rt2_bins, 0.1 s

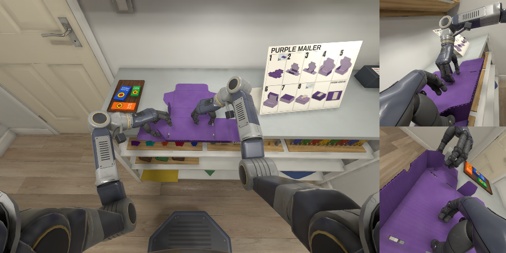R 548 -63 817, 1 0 -100, 11 99 0, 42, tips 16 18 124, 24 74 125, 6 75 125, -10 41 64, -21 39 59. L 479 111 862, 4 -52 -85, -58 68 -45, 49, tips 15 -14 124, 24 -78 126, 6 -78 125, -10 -40 66, -21 -39 60. Base. Head 0 55. Camera 102 1 1416, 57 0 -82, 0 -100 0

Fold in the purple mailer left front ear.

0 128 128 128 128 128 128 145 128 128 128 128 128 128 128 128 128 128 128 128 128 128 128 129 117 129 128 130 116 133 128 128 128 128 128 128 128 128 128 128 128 128 128 128 128 128 128 128 128 128
